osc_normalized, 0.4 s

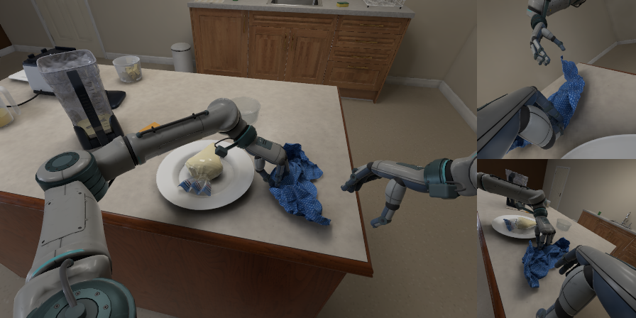R 522 33 1010, -25 24 -94, 57 82 6, 73, tips 15 -2 122, 21 89 122, 5 84 123, -12 85 120, -28 93 103. L 535 237 923, 0 -23 -97, -37 90 -21, 0, tips 16 -43 119, 21 -57 122, 4 -57 123, -13 -52 120, -28 -54 107. Camera 116 49 1420, 59 44 -68, 59 -81 0

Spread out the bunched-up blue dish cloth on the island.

[-0.063, 0.026, -0.038, 0.052, 0.097, -0.422, -0.10, 0.001, 0.097, 0.001, 0.001, 0.001, 0.001, -0.006, 0.000, 0.000, 0.000, 0.002, 0.001, 0.000, -0.006, 0.003, 0.000, 0.000, 0.000, 0.000, 0.000, 0.000, 0.92, 0.000, 0.000, 0.000, 0.000, 0.000, 0.000, 0.000, 0.000, 0.000, 0.000, 0.000, 0.000, 0.000, 0.000, 0.000]
